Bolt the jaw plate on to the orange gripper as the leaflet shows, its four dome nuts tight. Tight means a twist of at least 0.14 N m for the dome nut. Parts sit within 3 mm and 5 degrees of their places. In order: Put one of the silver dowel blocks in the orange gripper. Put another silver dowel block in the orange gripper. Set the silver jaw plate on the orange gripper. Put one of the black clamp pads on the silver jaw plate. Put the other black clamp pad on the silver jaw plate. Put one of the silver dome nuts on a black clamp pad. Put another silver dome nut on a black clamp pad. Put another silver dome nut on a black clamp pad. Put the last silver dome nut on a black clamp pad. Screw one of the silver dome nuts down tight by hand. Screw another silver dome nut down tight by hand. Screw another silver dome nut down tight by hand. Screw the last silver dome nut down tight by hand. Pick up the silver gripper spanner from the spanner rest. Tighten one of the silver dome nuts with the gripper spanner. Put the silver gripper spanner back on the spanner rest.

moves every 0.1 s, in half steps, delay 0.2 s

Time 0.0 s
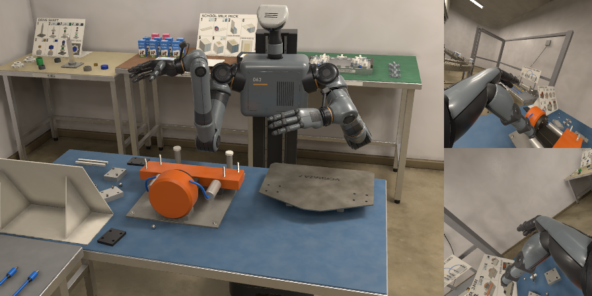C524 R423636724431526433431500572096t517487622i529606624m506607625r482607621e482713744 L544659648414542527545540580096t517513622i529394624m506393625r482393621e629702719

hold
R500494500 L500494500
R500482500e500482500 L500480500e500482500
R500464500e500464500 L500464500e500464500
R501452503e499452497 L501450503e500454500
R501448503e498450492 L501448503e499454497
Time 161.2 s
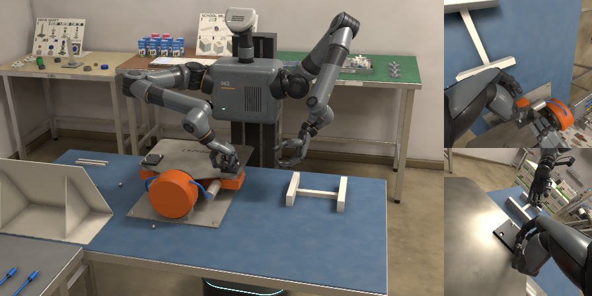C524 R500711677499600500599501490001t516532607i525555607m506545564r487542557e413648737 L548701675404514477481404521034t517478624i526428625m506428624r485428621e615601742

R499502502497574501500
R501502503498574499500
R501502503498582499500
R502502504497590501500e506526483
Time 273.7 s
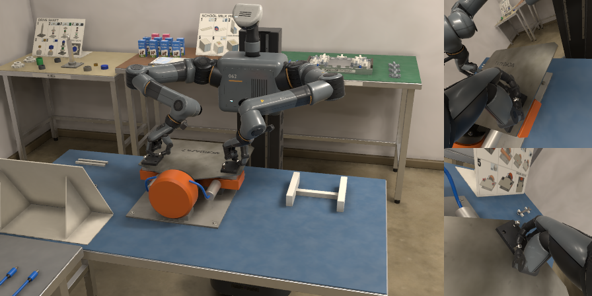C524 R436712708499600500401499490001t516532607i525555609m506545563r486543556e409656785 L511714688500600500566500425002t516468607i525444609m506455563r487458557e599648710

Rt500499500i500501500 L498494499t500501500i500499500r500501500
R498490499500494500500t500499500i500502500 L500494500500494500500t500502500i500499500r500501500
R498496499501466498500t500499500i500503500 L501496498500454500500i500498499e537480513
R499502497502438497500t500498500i500503500 L500500496500414500500t500503500i500498499
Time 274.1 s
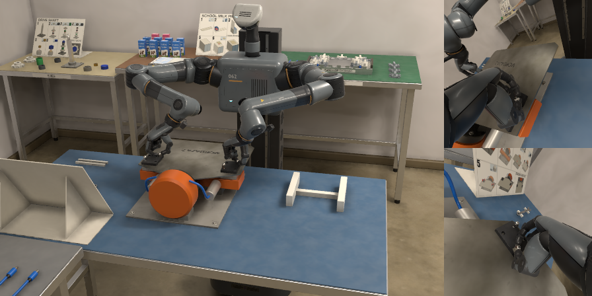C524 R436710708499600500401499489003t516530608i525556609m506545563r486543556e409656785 L511713688500600500566500425004t517469607i525443610m506455563r487458557e599648710

R498502499502428497500t501495501i501507500m500499503r500499502 L501498498500402500500t500503500i501496500e562452533
R500502500499432497500t501496500m500499507r500498506 L503498499499408502500t500501500
R498500499499440497500t501499500i500504500m500498507r500497507 L500498500499418502500i500497500m500500501e528436531
R499502497501448498500t501503499m500500506r500499506 L500498500501430503500i500497500m500501505r500501505
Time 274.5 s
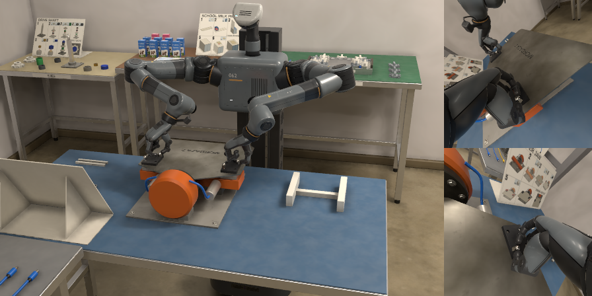C524 R435710707499600500413499450010t516527608i525562609m506544565r487542558e406652794 L511713687501600500596499473009t517472607i525439609m506455563r487458557e608642714

R501502498501454498500m500500505r500500504 L500498500501440503500i500498500m500502507e499444521
R501502498499458497500m500501504r500500503 L502500501501444503500m500501507r500501505
R501500498499458497500t500501500 L502500504499442502500m500500506r500500506e505484510
R501500498499454497500 L502500504499436502500m500499504r500500505
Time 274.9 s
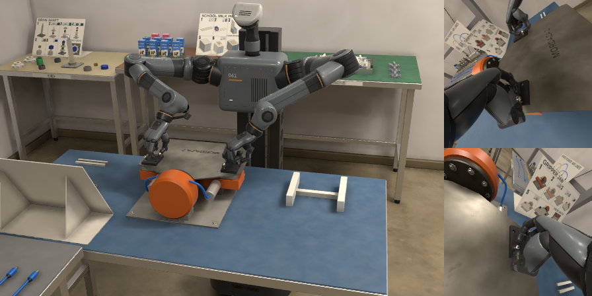C524 R435710707499600500438500422009t517528607i525564609m506543573r487540565e405649804 L511713686501600500597499523009t517472607i525436609m506457569r487459561e612630719

R501500498499450497500 L502498501499432502500m500499503
R501500498501446498500 L501498498499424502500e496522488
R501500498501436498500 L500500500501408503500m500500501
R502502497499426497500 L500500500501396503500e448504473
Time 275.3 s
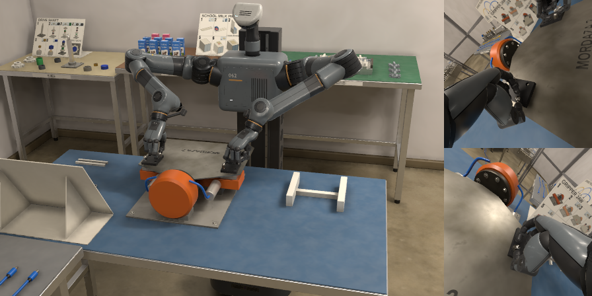C524 R435710706500600500469500405008t517529608i525564609m506544575r487540566e405646811 L512713687501600500576499565009t517471607i525436609m506456574r487459566e613630720

R502500497499422497500 L502500501500392500500
R499500497501420498500 L502498501500390500500e408496470
R501500498501422498500 L501500503500392500500
R504498498501422498500 L501500503501394498500e402500480
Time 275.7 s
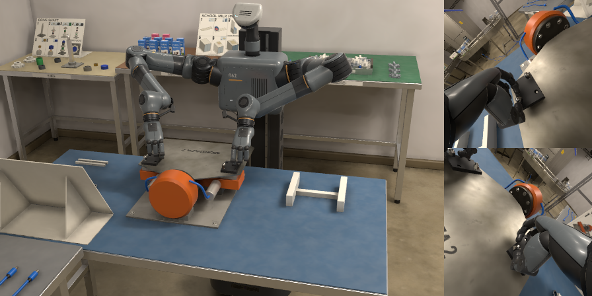C524 R436710706500600500522500403008t517529608i525564609m506544575r487540566e405643814 L513713687499600501510500600009t517471607i525436609m506456575r487459566e604632715

R505498499501420498500 L501502505502392497500
R507498500501418498500 L500500507501396498500
R506500501501416498500 L499502506501434498500
R506500501501418498500e507522434 L501500503502476497500
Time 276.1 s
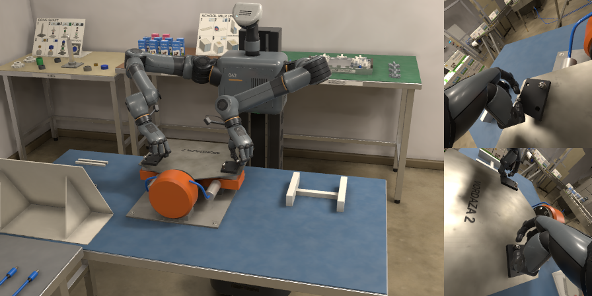C524 R436710705499600499572500431008t517529608i525564609m506544575r487540566e405644808 L513713687499600499436500577009t517471607i525436609m506456575r487459566e585633711

R505498503503418499500 Le492494502
R505496503503418499500
R504500505503418499500 L499500502502500501500
R502502504503422499500
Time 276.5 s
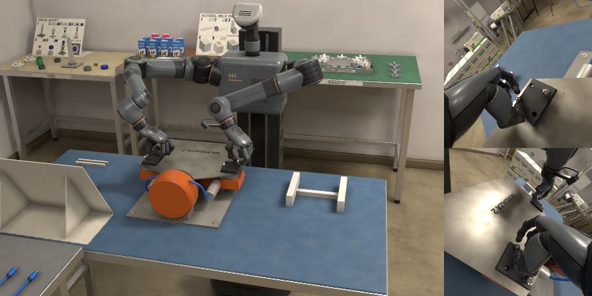C524 R437710705500600499599500483008t517529608i525564609m506544575r487540566e406649795 L513713688500600499422501563009t517471607i525436609m506456575r487459566e578634710

R501500503503450502500
hold
hold
hold
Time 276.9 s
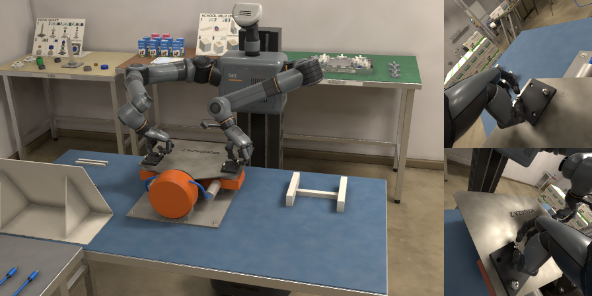C524 R438710706500600499596500527008t517529608i525564609m506544575r487540566e409654783 L513713688500600500422500563009t517471607i525436609m506456575r487459566e578634710

R499502502500500500500 L500500500
hold
R500500500
hold
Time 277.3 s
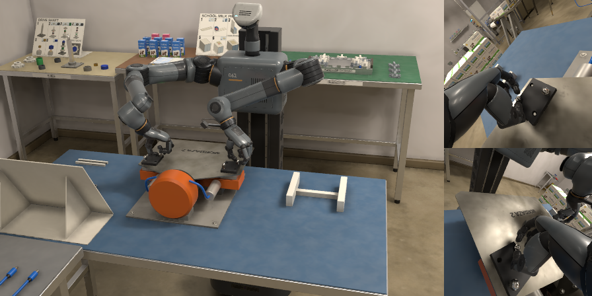C524 R438710706500600500596500528008t517529608i525564609m506544575r487540566e410654782 L513713688500600500422500563009t517471607i525436609m506456575r487459566e578634710

R500500500t500504500i499495500 L502502501t501495500i500505500
R500506500 L500506500
R500508500i499495500 L500508500t500496500i499505500
Rt500497500i499494500 Lt500503501i500505500
Ri499494500 Lt500503500i499505500
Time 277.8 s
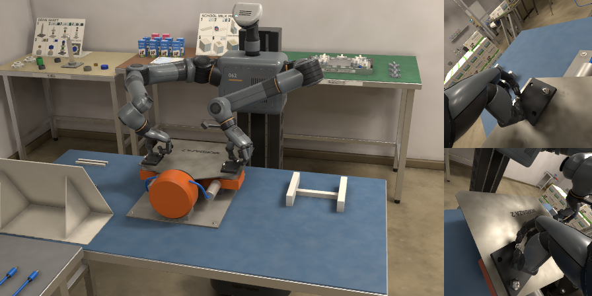C524 R438711706500600500596500527004t517531608i525560609m506544575r487540566e410654782 L513714688500600500422500563003t517468607i525441609m506456575r487459566e578634710

Rt500499500i500499500 Lt501500499i500501499
R498500499500518500500t501504498i500497497m500500499r500500499 L500500500500524500500t501495498i500504497m500500498r500500498
R497502498500550500500t501508497i499494495m500500497r500500497 L499500497500568500500t501491496i499507495m500500497r500500497
R497500498499572502500t501510496i499491494 L499498497498600499500t501491496m500500497e574482510
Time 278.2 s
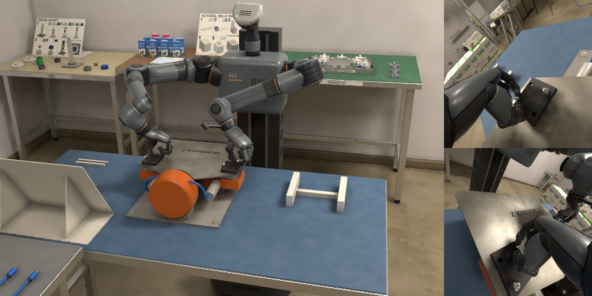C524 R438711706500600500596500526004t517529608i525556610m506544575r487540566e410655782 L513714688500600500423500564004t517470607i525444609m506456575r487459566e578635710

R498500499499580502500t501508497m500500497r500500497 L499498497497610501500t501490497i499509496m500500497r500500497
R497500498499584502500t502509497i499491495m500500497r500500497e485468571 L499498497500614500500i499509495m500500497r500500497e599490522
R496500500499582502500i499491495m500500497r500500497 L498498499500612500500m500500497
R496500500497582501500m500500497r500500497 L498500499500612500500m500500497r500500497e591502532
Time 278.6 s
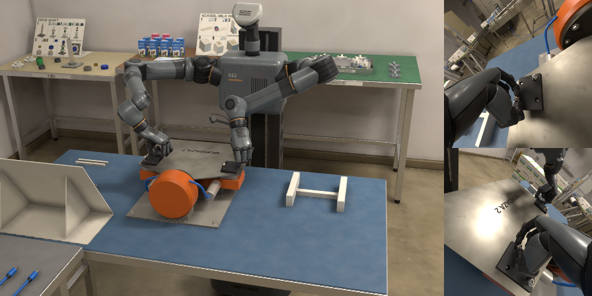C524 R437711706499600500597501475001t516532606i525555608m506544571r487540563e406652793 L512714687500600500485500599002t517468607i525444609m506456571r487459563e591632712

R496500500499582502500m500500497r500500497 L498500499500614500500
R495500501499576502500 L498500499500604500500i499510494m500500497r500499497e552492527
R496500500497564501500m500500497r500501498 L497500501500588500500e521474520
R496500500498556499500 L499502502500576500500t502491496m500500497r500499498e493458515
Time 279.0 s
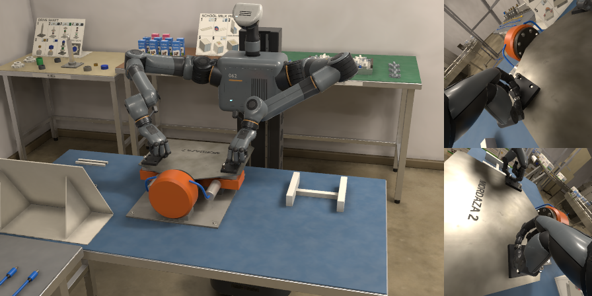C524 R437711706499600501566501424001t516532607i525555608m506544567r487540559e405645806 L512714687501600500562499578001t517467607i525444609m506456567r487459559e610632717

R495500501500550500500 L499502502502568501500
R496500500499542502500t503507497i499492496m500501498r500501499 L498500499502558501500
R496500500499538502500t503508497 L498500499500550500500e487498494
R496500500500536500500t503509496i499491495r500501499 L498500499498548499500e511540486
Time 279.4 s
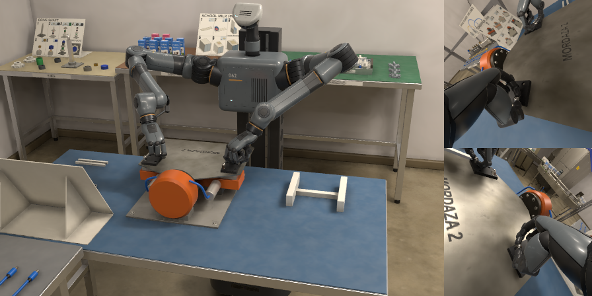C524 R436711706500600500531500405001t516532607i525555609m506544565r487541557e405643812 L511714687500600500594500534001t516467607i525444609m506456564r487458557e610625721

R496500500500538500500 L500500500498550499500e521568480
R496500500501548503500r500501500 L500502500499564497500e514590473
R495500501501560503500 L500500500499580497500
R495500501501570503500t503508497i499493495 L499502502501594498500
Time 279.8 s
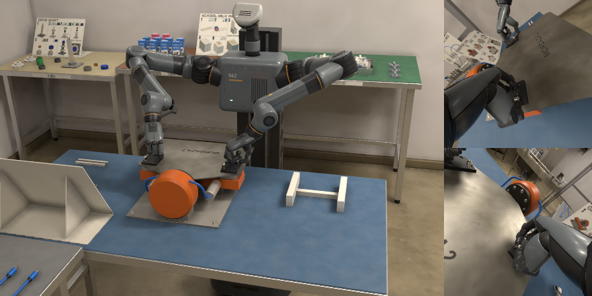C524 R436711706500600499504499400001t516532607i525554609m506545563r486542556e405643814 L511714687500600500600500497001t516467607i525444609m506456564r487458557e610631718

R493500503500576500500t503507497i499494496 L499502502501604498500
R495500504500580500500t504508497i500493495 L501502503500590500500
R495500504501582503500t504509496i499492494e502520438 L500500500500550500500
R495498504502582504500t504510496 L500500500
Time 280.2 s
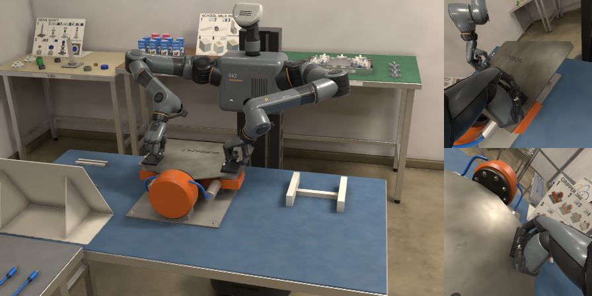C524 R436711707501600499454500411001t516532607i525554609m506545563r486543557e405646810 L511714688500600500575501434001t516467607i525444609m506456564r487458557e603646711

R498498503501582503500 Lt502492497i499508495m500499499r500499499
R498498503501584503500 Lt502493497i499507496
R498498503502584501500e520518425 Lt503492497i500508495
R498498503503566502500 Lt503493497
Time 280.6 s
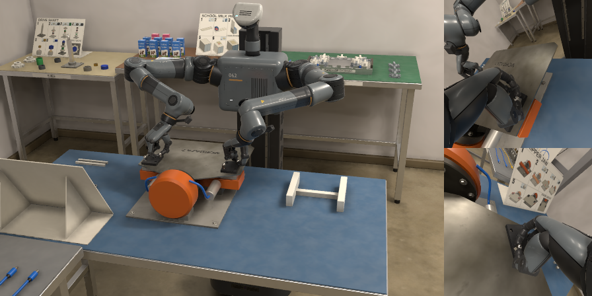C524 R436712707500600498412499453001t516532607i525554609m506545563r486543557e405651797 L511714688499600501566501425002t516467607i525444609m506455564r486457556e599649710

R498498503503536502500 Li499508496
Lt502492497i499509495
Lt502491496i499510494
hold
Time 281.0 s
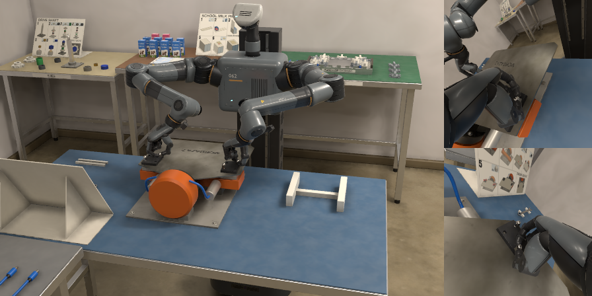C524 R436712708500600499401499489001t515532607i525554609m506545563r486543557e408655785 L511714688500600501566501425002t517467607i525444609m506455563r486457556e599649710

Lt503491496
hold
R496496502t503505498i500495497 L500498500t502495498i500506497
R496490502t500501500i500499500 L500494500t500499500i500501500
R496488502t500499500i500501500 L500492500t500501500i500499500
Rt500498500i500502500 Lt500502500i500499500
R496490502500486500500t500498499i500504499 L499496502498480499500t500503500i500498499e515484507
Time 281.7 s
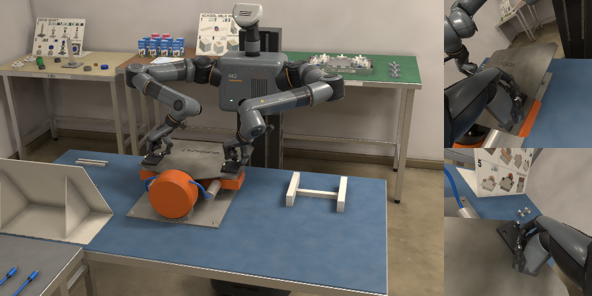C524 R436712708500600499401500489002t515531608i525554610m506545563r486543557e409655785 L511714687500600501566501425003t517468608i525443610m506455563r486457556e599649710

R496490500501454498500t500497499i500505499 L500498500498436499500t500503500i500498499
R496490500501430498500t501496500i501511499m500499504r500499503 L503496499499406502500t500503500i501496499
R497490498500428500500t502498501i501512499m500500506r500498506 L503498499499400502500t500501500e561450535
R500498500503432499500t502501501i501506500m500500506r500497507 L501500498499406502500i500497500m500501505r500502504e536428533
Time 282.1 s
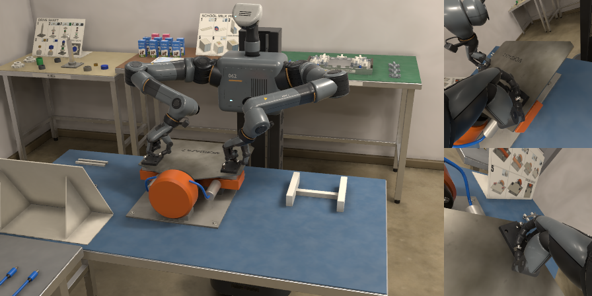C524 R436711708500600499405500468006t515528607i525557610m506545563r486543557e407653789 L511713687501600500585499448007t517471607i525440609m506455563r486457556e603646711

R499502497503442499500i500501500m500500506r500499506 L498500499501424503500m500502507r500503506e510418530
R499504497501454498500t501502500i500498500m500499505r500500504 L499498502501440503500m500501508r500502507e491418527
R501502498501460498500m500499504 L502498501499448502500m500500506r500501506
R500500500501462498500 L502498501499450502500t501500500m500499504r500500505
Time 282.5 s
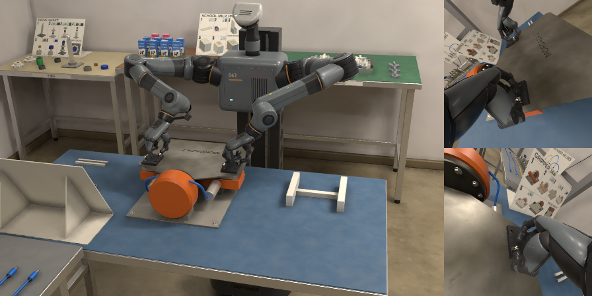C524 R435710707499600500429499430010t517528608i526565609m506544571r487540565e405649801 L511713686501600500600499508008t517471607i525437609m506457569r487460561e611632718

R501500498501460498500r500500501 L503500502502446501500m500500503
R501502498501456498500m500500501 L503502502502438501500
R501500498499452497500 L501500498499434502500m500500501e511526493
R501500498499446497500 L501498498499424502500
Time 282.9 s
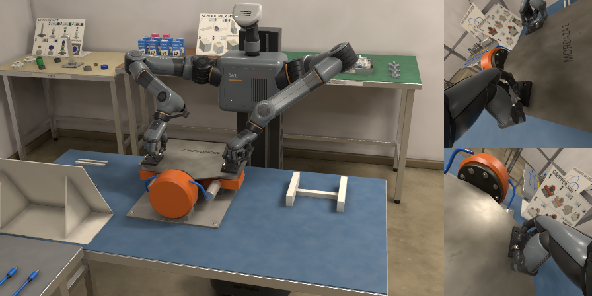C524 R435710707499600500452500412008t517529608i525564609m506544574r487541566e405647807 L512713687501600501589499546009t517471607i525437609m506456574r487460566e610624721

R501500498501434498500 L500498500499408502500e472512481
R501500498501424498500 L502500501499396502500
R502500497499422497500 L502500501499392502500e423496472
R502500497499422497500 L501500503500392500500
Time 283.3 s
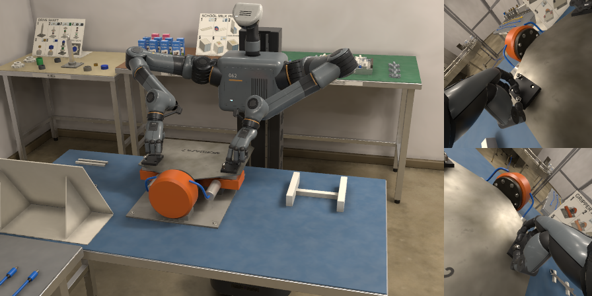C524 R436710706499600501495500400008t517529608i525564609m506544575r487541567e405644813 L512713687500600501546500589009t518471607i525437609m506456575r487460567e609629719

R501500498501422498500 L501498503501394498500
R503498499501422498500 L501500505501392498500e401502482
R507498500501420498500 L500502504501390498500
R507498500501418498500 L499500506501398498500
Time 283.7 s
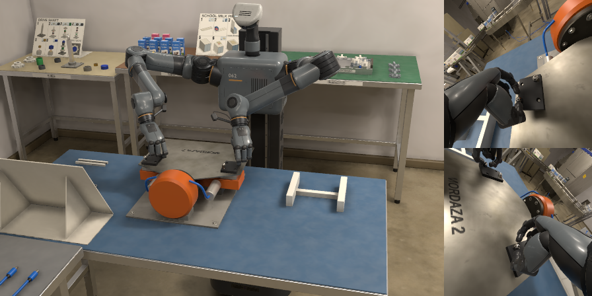C524 R436710706499600500550500413008t517529608i525564609m506544575r487541567e405643812 L513713687499600500470500595009t518471607i525437609m506456575r487460567e593629713

R506500501502418497500e502522438 L499502506504438498500e451508496
R506500501504416498500
R506498501503416499500 L502500501501496498500
R505498503502418501500
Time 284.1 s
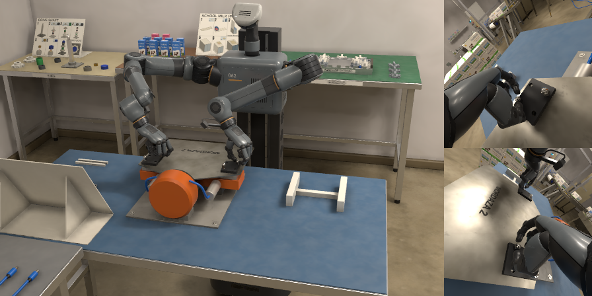C524 R437710705500600499590499456008t517529608i525564609m506544575r487541567e405647802 L512713688500600500422500563009t518471607i525437609m506456575r487460567e577631711

R502498504502418501500
R502500504503424499500e523514435
R501500503503454499500
hold
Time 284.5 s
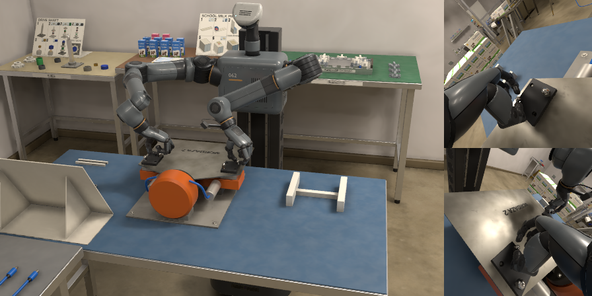C524 R438710706500600499599500514008t517529608i525564609m506544575r487541567e408653788 L513713688500600500422500563009t518471607i525437609m506456575r487460567e576631712

R499500502501496503500
R499500502
R499500502502500501500
hold
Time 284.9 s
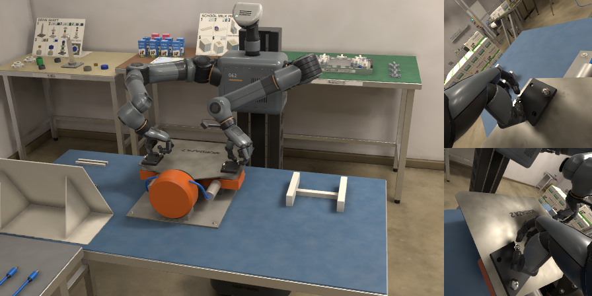C524 R438710706500600499596500528008t517529608i525564609m506544575r487541567e410653782 L513713688500600500422500563009t518471607i525437609m506456575r487460567e576631712

Rt500503500i500497500 Lt500497500i500503500
R502504501t500504500i500495500 L502504501t500495500i500505500
R502508501 L502508501
R500508500t500498500i500495500 L500506500t499500500i500505500
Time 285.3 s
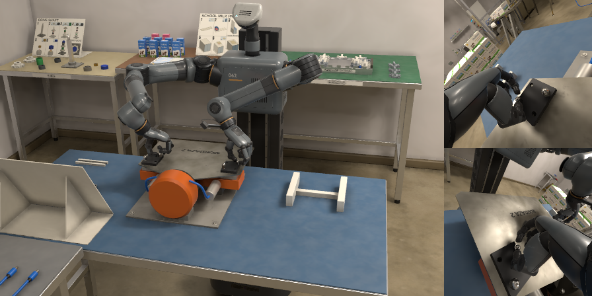C524 R438710706500600500596500528006t517530608i525562609m506544575r487541567e410653782 L513713688500600500422500563006t518470607i525438609m506456575r487460567e576631712

Ri499495500 Lt500503500i500505500
Ri499495500 Lt500502500i500501500
R500500500500506500500t500501500i500500499 L500500500500510500500t501498499i500501499m500500499r500500499
R498500499499532502500t500504499i500499498m500500498r500500498 L498500499500544500500i500501498m500500497r500500497
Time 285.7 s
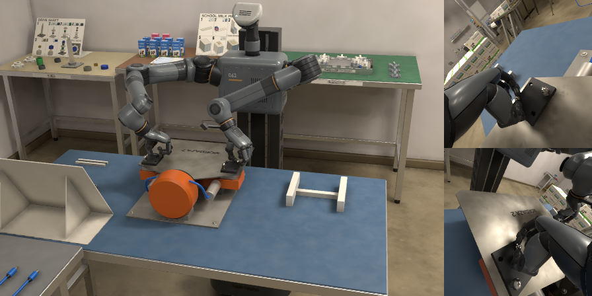C524 R438711706500600500596500528004t517529608i525556609m506544575r487541567e410654782 L513714688500600500422500563004t517470608i525443609m506456575r487460567e576631711

R497500498499558502500m500500497r500500497 L499500497500576500500t501496499i500503498
R498500499499570502500i500496499m500500497 L501498498500590500500m500500497r500500497e571484510
R498500499499570502500m500500497r500500497 L501500498499594502500t500497499i500503499m500500497r500500497
R498500499498570499500m500500497r500500497 L499500497499594502500m500500497
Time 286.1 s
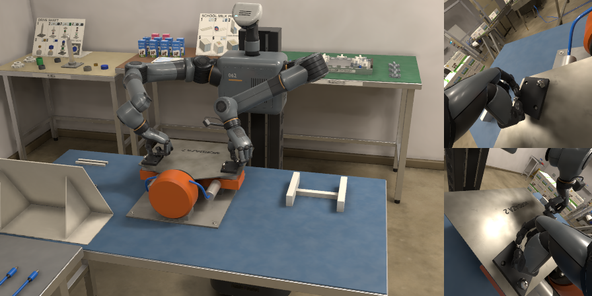C524 R438711706499600500600501500003t517531607i525557609m506544573r487541564e408653787 L513714687501600500451500587003t518469607i525443608m506456572r487460564e582630712

R497502498498572499500t501503499m500500497r500500497e490470559 L499500497500586500500m500500497r500499498e576498518
R496502500499572502500 L500500500500552500500m500500497r500499498
R496502500499564502500m500500498r500501498 L500498500499518502500
R497500501498538499500 L500500500
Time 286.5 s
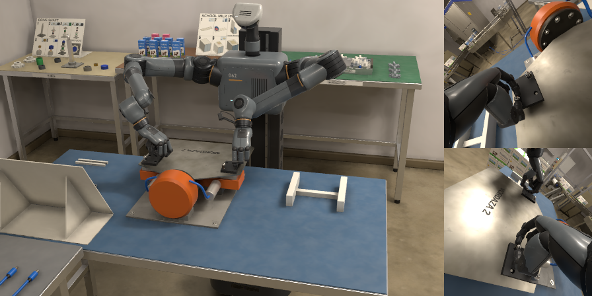C524 R437711705500600500586500449003t517531607i525556609m506544569r487541561e405648800 L512714687501600500513500599002t517468607i525443609m506456568r487459561e598629714

hold
R500502500500502500500 Lt500498500i500502499m500500501
Rt501502499i500498498 Lr500500501
Rr500500501
